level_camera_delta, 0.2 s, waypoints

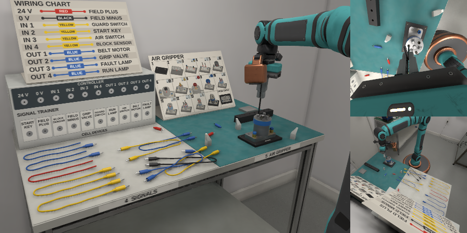R 329 310 1080, 0 100 0, 82 0 -57, 4. Base. Camera 485, 1 35 94, 100 -2 0

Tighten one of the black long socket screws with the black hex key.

R500502500500539500496
